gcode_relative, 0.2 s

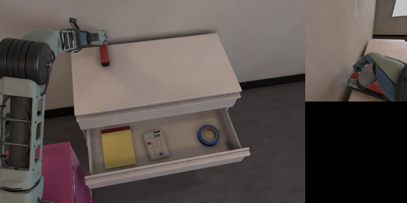R 549 710 767, 1 70 -72, 100 0 1, 30, tips 13 18 105, 18 61 106, 3 61 106, -11 61 102, -23 64 92. Camera 573 -255 1706, 14 51 -85, 98 -19 5

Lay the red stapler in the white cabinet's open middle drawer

G91 G1 X5.8 Y-24.7 Z-0.8 A0.0 B0.0 C0.0 S56.9
M100 (thumb) 0.0 -6.5 0.1
M100 (index) 0.0 4.9 0.0
M100 (middle) 0.0 5.9 0.1
M100 (ring) -0.1 5.3 0.2
M100 (little) 0.1 5.9 0.1
